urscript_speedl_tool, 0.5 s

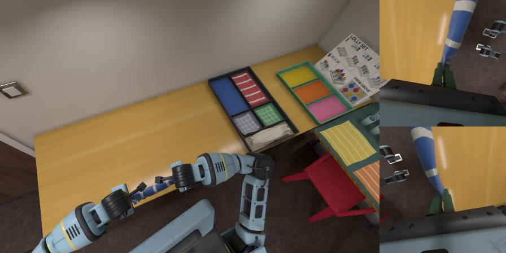R -14 867 205, -9 97 22, -40 -23 89, 6. L -222 867 113, -9 97 21, 39 23 -89, 4. Base. Camera 1943, 4 89 46, 100 -4 0

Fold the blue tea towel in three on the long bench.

speedl(in_tool([0.001, -0.079, 0.046, -0.01, 0.00, 0.00]), a=5) # right
rq_move(246) # right
speedl(in_tool([0.003, 0.078, 0.044, 0.01, 0.00, 0.00]), a=5) # left
rq_move(250) # left
set_base([0.000, 0.000, 0.000])
